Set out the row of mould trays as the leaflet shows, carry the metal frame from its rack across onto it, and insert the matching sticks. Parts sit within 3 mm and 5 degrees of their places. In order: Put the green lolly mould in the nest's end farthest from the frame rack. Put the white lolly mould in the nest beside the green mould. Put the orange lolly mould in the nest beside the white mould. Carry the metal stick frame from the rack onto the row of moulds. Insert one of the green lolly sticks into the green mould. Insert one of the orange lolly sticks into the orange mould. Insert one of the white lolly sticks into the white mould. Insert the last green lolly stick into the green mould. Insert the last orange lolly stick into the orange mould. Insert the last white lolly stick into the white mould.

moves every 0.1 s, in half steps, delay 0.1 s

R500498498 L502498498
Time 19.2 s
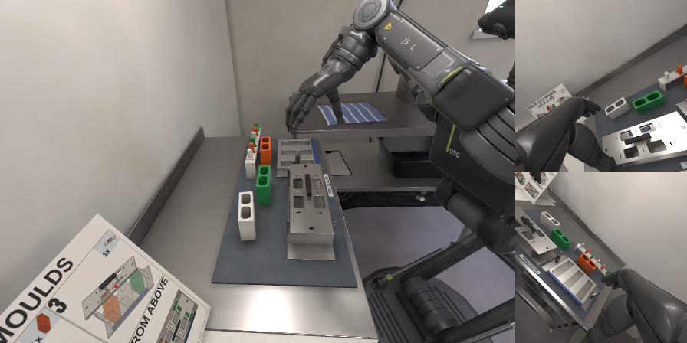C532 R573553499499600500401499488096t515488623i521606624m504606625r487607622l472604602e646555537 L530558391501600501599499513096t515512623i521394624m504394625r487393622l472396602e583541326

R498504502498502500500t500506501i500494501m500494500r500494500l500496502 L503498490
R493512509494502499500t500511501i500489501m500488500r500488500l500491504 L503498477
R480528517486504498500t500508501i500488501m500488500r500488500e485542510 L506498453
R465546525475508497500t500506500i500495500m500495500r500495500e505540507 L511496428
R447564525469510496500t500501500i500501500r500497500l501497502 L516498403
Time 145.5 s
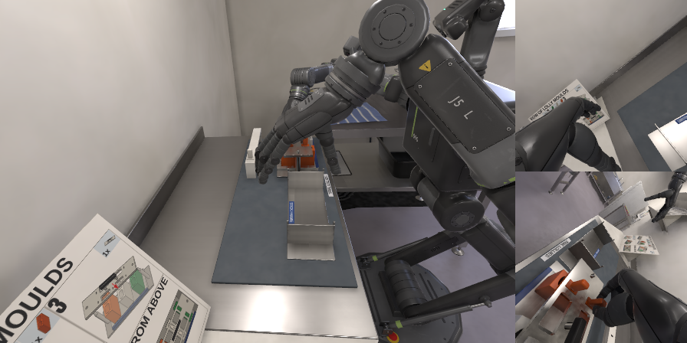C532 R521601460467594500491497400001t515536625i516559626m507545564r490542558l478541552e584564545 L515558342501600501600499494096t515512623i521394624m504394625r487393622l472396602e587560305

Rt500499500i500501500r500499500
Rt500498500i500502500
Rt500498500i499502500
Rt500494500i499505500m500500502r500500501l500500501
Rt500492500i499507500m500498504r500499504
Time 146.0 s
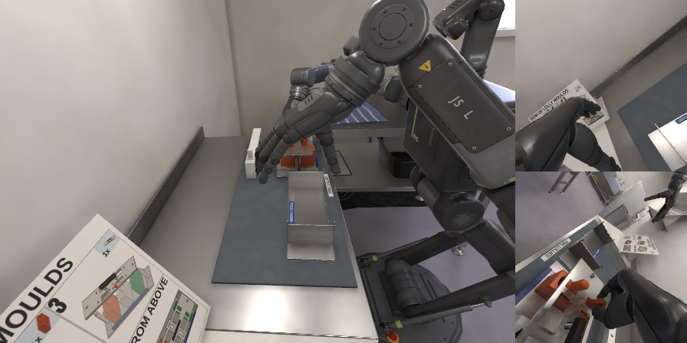C532 R521601460467594500491497400006t514532625i515562626m507545564r490541558l478541553e584564545 L515558342501600501600499494096t515512623i521394624m504394625r487393622l472396602e587560305

Ri500505500m500499503l501497503
Rm500498505l501498504
Rm500498504r500500502l500499502
Rt501500500m500499504r500500502l500500502
Rl500500502
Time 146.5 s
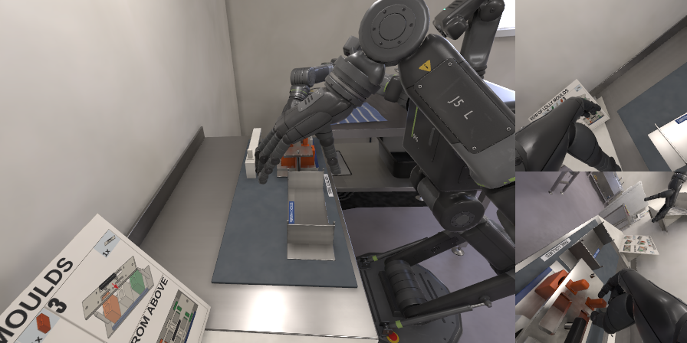C532 R521601460467594500491497400014t515526625i515568626m507542571r491540563l478539556e584564545 L515558342501600501600499494096t515512623i521394624m504394625r487393622l472396602e587560305

Rm500501502r500500502
Rr500500502l500500502
R501488502
R500474500m499501501r499500502
R496450499m499501501
R487436498e489470485
R460446492503500501500e473472469
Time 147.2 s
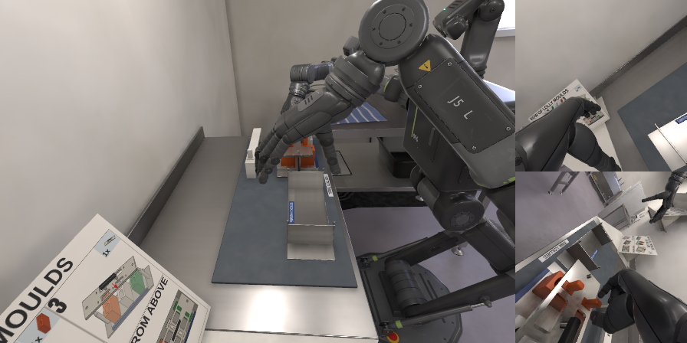C532 R521597460467594500491497400014t515526625i515568626m506543573r490540566l478539559e584563545 L515558342501600501600499494096t515512623i521394624m504394625r487393622l472396602e587560305

R430472487e457484453
R407500480503498501500e441500437
R396514478e439510432
R395524476e439512423
R398530477501500502500
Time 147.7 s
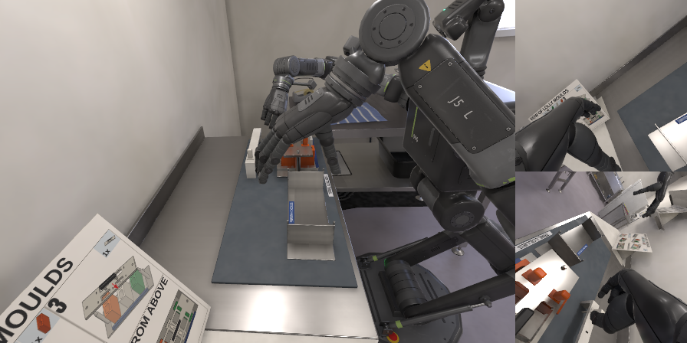C532 R504592457467594501492498400014t515526625i515568626m506543574r490540566l478539559e574560533 L514558342501600501600499494096t515512623i521394624m504394625r487393622l472396602e587560305

R416538481501500504500
R439548488
R467552496
R486546502501500502500
R499538504
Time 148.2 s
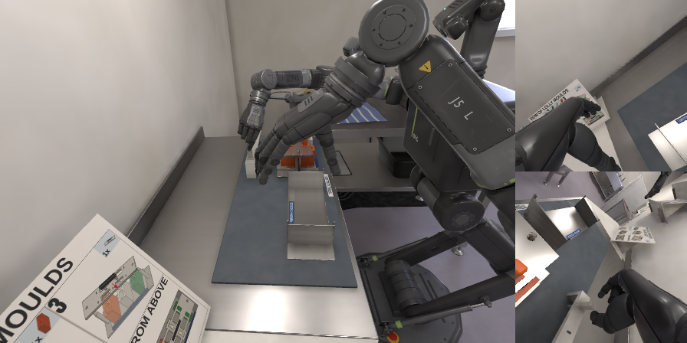C532 R486601452466594501492499400014t515526625i515568626m506543574r490540566l478539559e564566519 L514559342501600501600499494096t515512623i521394624m504394625r487393622l472396602e587560304

R501530504
R503516501
hold
R503500501
hold
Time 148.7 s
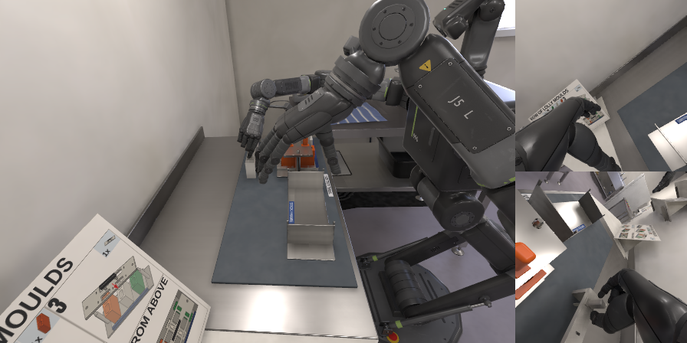C532 R485608452466594502493499400014t515526625i515568626m506543574r490540566l478539559e564569520 L515558342501600501600499494096t515512623i521394624m504394625r487393622l472396602e587560304

hold
Rt500506500i500493500
hold
Rt500506499i501493499
Rt500506499i501492499
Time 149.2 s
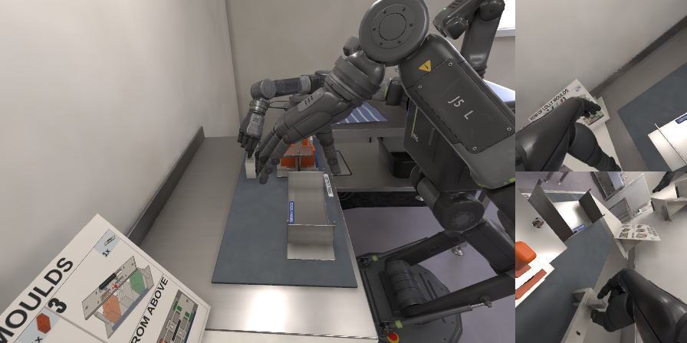C532 R485608453466594502493499400008t515530625i515563626m506543574r490540566l478539559e564569520 L515558342501600501600499494096t515512623i521394624m504394625r487393622l472396602e587560304

Rt500505500
hold
Rt500502499i500497499r500500499
Rt501506497i501494497m500500497r500500497l501501498
R503492501
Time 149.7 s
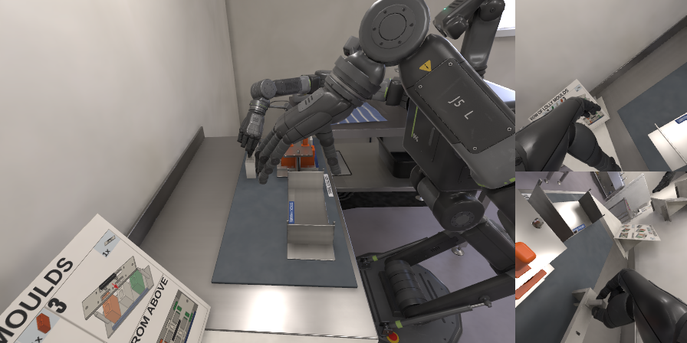C532 R485608453466594502493499400002t515534625i516558626m506544574r490540566l478539559e564569520 L515558342501600501600499494096t515512623i521394624m504394625r487393622l472396602e587560304

R503482501t500509498i501492498m500500497r500500497l501500497
R503466501m500500497r500500497l500500498
R503454501m500500497l500500498e500474494
R503436501t501508498m500500497r500500497l500500498e501464491
R503416503e499456485
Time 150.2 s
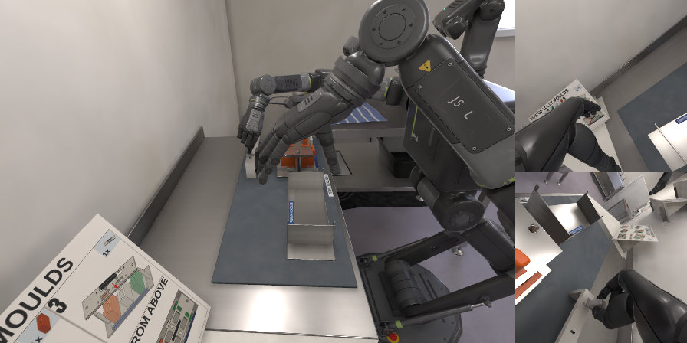C532 R485603452466594502493499400001t515535624i516557626m506544569r490540561l479540556e564567519 L515558342501600501600499494096t515512623i521394624m504394625r487393622l472396602e587560304

R509402510m500500497r500501498l501501498e506456492
R521396518e511452501
R540406533e526460527
R561420550498500501500m500501498r500501499l500501499e539468555
R580444562e550484576
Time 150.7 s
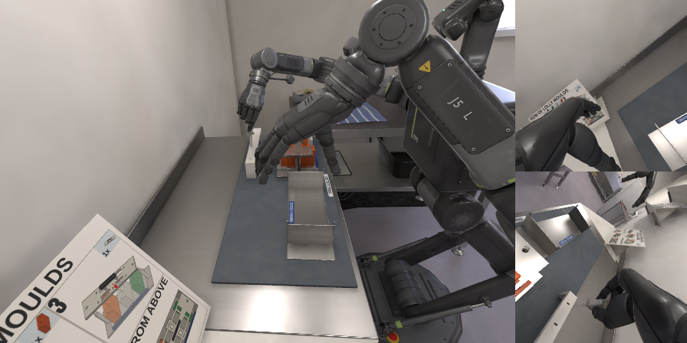C532 R488582455466594502493499400001t515535624i516557626m506544566r490541559l479541553e566556520 L514558342501600501600499494096t515512623i521394624m504394625r487393622l472396602e587560305

R588466568e560496586
R593488570r500501499e567506587
R595498572497500499500e573514587
R597510569e578520584
R588524564e577524574
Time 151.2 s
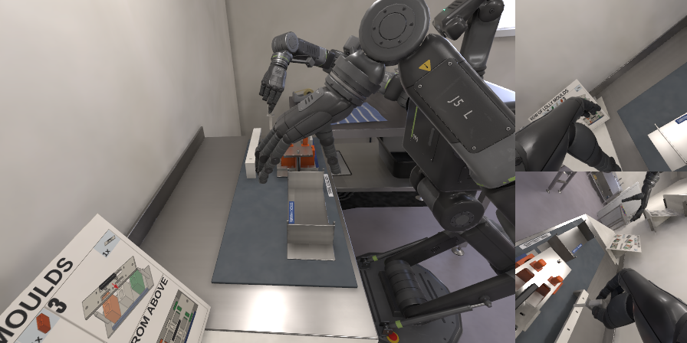C532 R508575470465594501492498400001t515535624i516557626m506545564r490542558l479542552e581555540 L515558342501600501600499494096t515512623i521394624m504394625r487393622l472396602e587560305

R569538551
R545544534
R523542518
R511536507498498501500
R505524503
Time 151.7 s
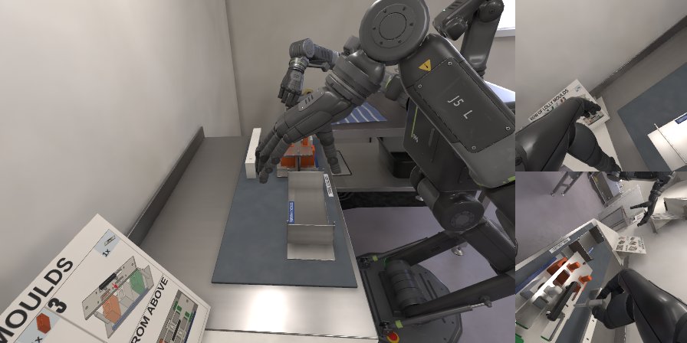C532 R522583481465594500492497400001t515535624i516557626m506545564r490542558l479542552e594561552 L515558342501600501600499494096t515512623i521394624m504394625r487393622l472396602e587560305

R503510501
hold
R503498501
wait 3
R503498501499502498500
R502498499501504496500
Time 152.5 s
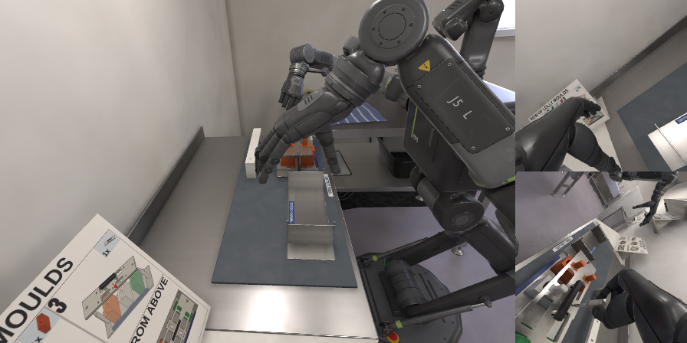C532 R523586481465594499493496400001t515535624i516557626m506545564r490542558l479542552e595563553 L515558342501600501600499494096t515512623i521394624m504394625r487393622l472396602e587560305

R502500499500504494500
R502504499
R503506501
R504508501
R504506501
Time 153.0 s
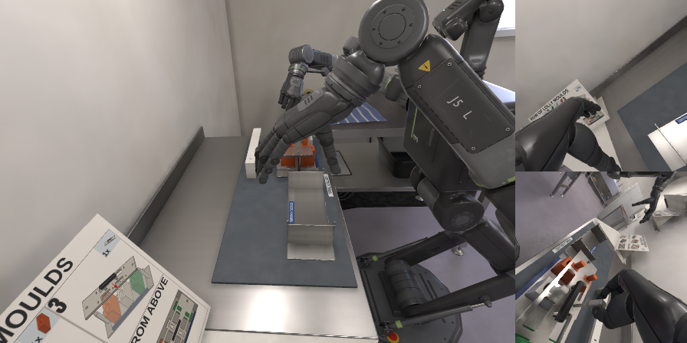C532 R523587481468595499491496400001t515535624i516557626m506545564r490542558l479542552e594563553 L515558342501600501600499494096t515512623i521394624m504394625r487393622l472396602e587560305

R504508499
R502508499
R502508499
R503506501
hold
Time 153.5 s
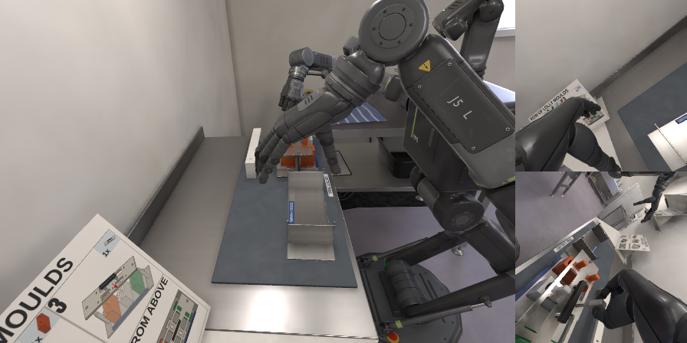C532 R523589481468595499491496400001t515535624i516557626m506545564r490542558l479542552e595564553 L515558342501600501600499494096t515512623i521394624m504394625r487393622l472396602e587560305

hold
hold
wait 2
R503506501
R503514501
R503530501
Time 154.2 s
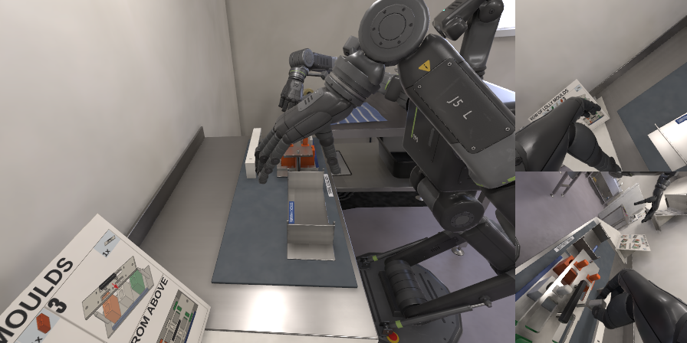C532 R523591481468595499491496400001t515535624i516557626m506545564r490542558l479542552e595565553 L515558342501600501600499494096t515512623i521394624m504394625r487393622l472396602e587560305

R503540501
R503542501
R503534501e506508504
R504524501
R504518501
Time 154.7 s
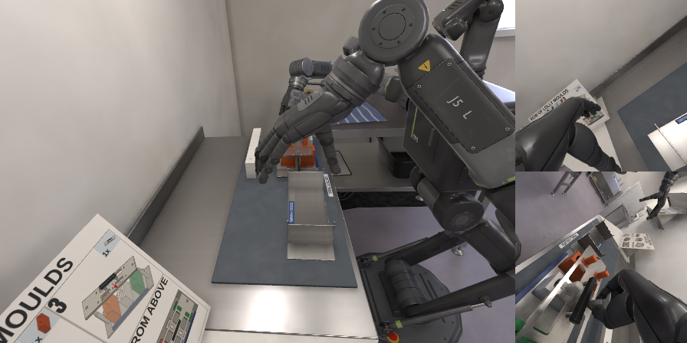C532 R523599481468595499491496400001t515535624i516557626m506545564r490542558l479542552e596568554 L515558342501600501600499494096t515512623i521394624m504394625r487393622l472396602e587560305

hold
hold
R502498499
hold
hold
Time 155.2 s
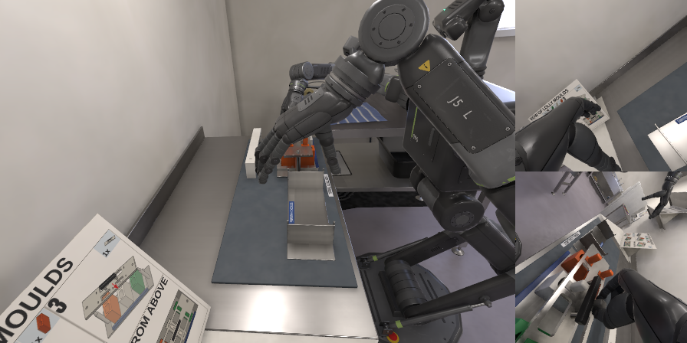C532 R523601481468595499491496400001t515535624i516557626m506545564r490542558l479542552e596568555 L515558342501600501600499494096t515512623i521394624m504394625r487393622l472396602e587560305

hold
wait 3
Rt501504499i501496499
Rt501500500i500499500
Rt500499500i500501500
Rt500498500i500502500
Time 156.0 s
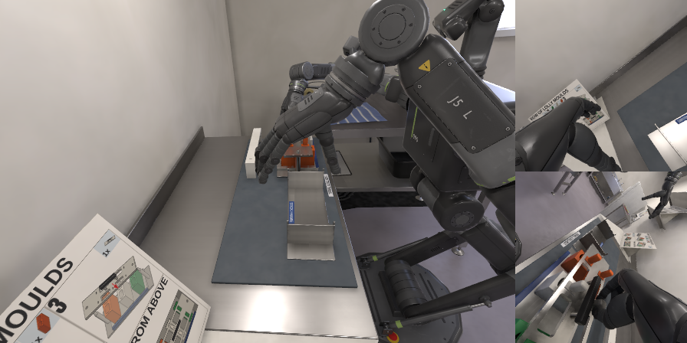C532 R523601481468595499491496400003t515533625i516558626m506545564r490542558l479542552e596568555 L515558342501600501600499494096t515512623i521394624m504394625r487393622l472396602e587560305

Rt500498500i500502500
Rt500497500i499503500
Rt500493500i499509500m500500502r500500502l500499502
Rt500495500m500497505l500500503
Rm500498505r500499506l500498505
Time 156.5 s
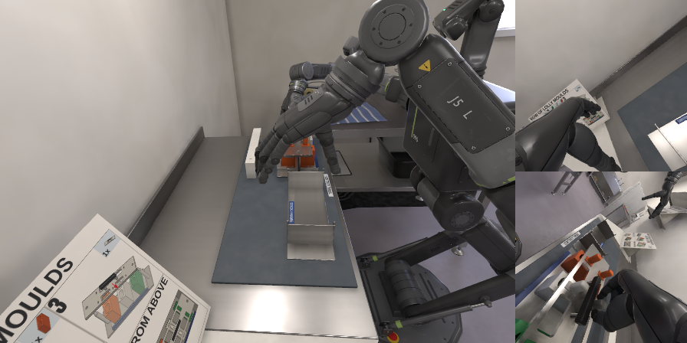C532 R523601481468595499491496400013t515527625i515566626m506544567r490542559l478541554e596568555 L515558342501600501600499494096t515512623i521394624m504394625r487393622l472396602e587560305

Rm500500502l500499503
Rm500500502r500499504
Rm500500502l500500502
Rm500500502r500500502
Rm500500502r500500502
R502492499m500500502
R502482499m500500502l501499501
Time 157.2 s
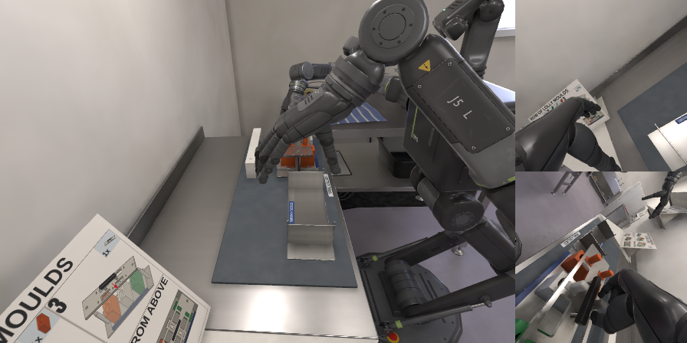C532 R523601481468595499491496400014t515526625i515568626m506543571r490541566l478540559e596568555 L515558342501600501600499494096t515512623i521394624m504394625r487393622l472396602e587560305

R504462501m500500502
R506436506m500501502
R516416518
R533404536e526470508
R547408552e542474518
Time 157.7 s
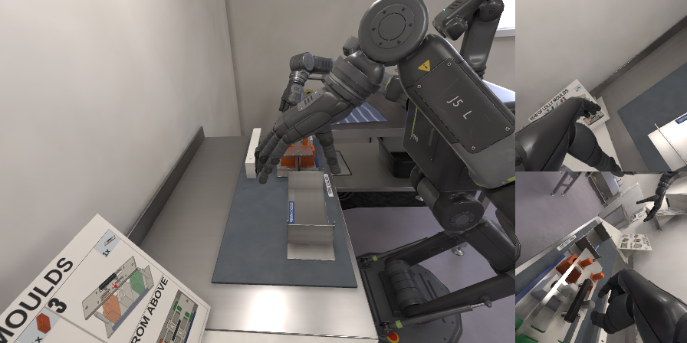C532 R524591482468595499491496400014t515526625i515568626m506543574r490541566l479539560e596565554 L514558342501600501600499494096t515512623i521394624m504394625r487393622l472396602e587560305

R554414562e549482522
R557426563e549486520
R553434558e544492517
R543448547
R530462532
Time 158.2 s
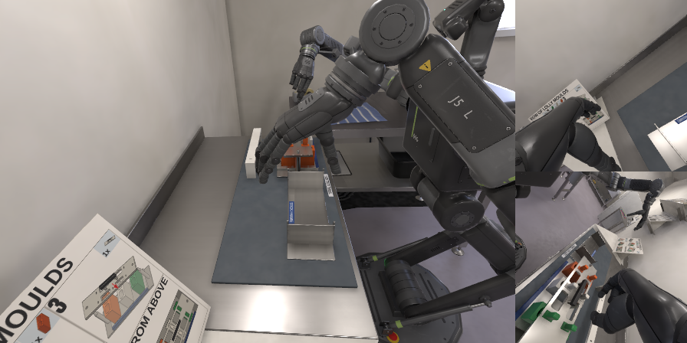C532 R535572495467595499491496400015t515526625i515568626m506544574r490541566l479539560e607561559 L515558342501600501600499494096t515512623i521394624m504394625r487393622l472396602e587560305

R518478517
hold
hold
hold
hold
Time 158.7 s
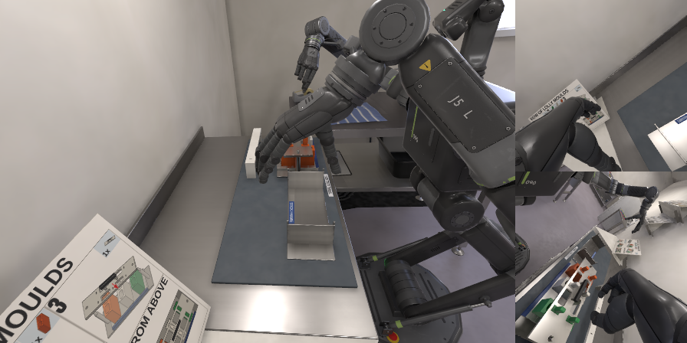C532 R539567500468595499491496400015t515526625i515568626m506544574r490541566l479539560e609560560 L515558342501600501600499494096t515512623i521394624m504394625r487393622l472396602e587560305

hold
hold
hold
hold
hold
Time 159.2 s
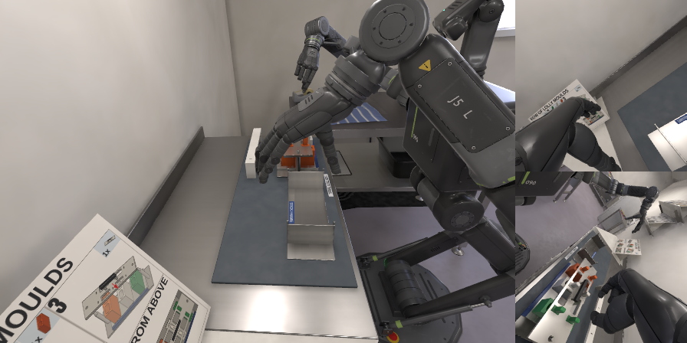C532 R539567500468595499491496400015t515526625i515568626m506544574r490541566l479539560e609560560 L515558342501600501600499494096t515512623i521394624m504394625r487393622l472396602e587560305

hold
hold
hold
hold
hold
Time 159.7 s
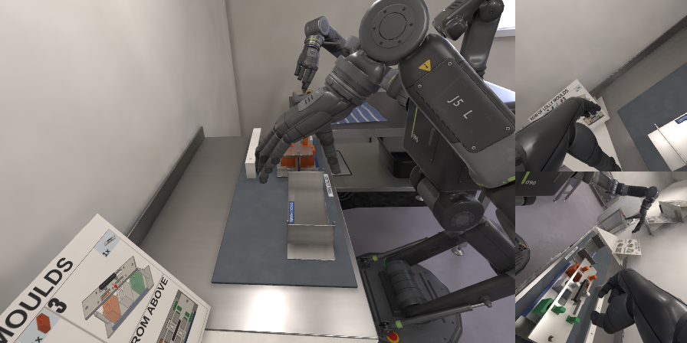C532 R539567500468595499491496400015t515526625i515568626m506544574r490541566l479539560e609560560 L515558342501600501600499494096t515512623i521394624m504394625r487393622l472396602e587560305

done
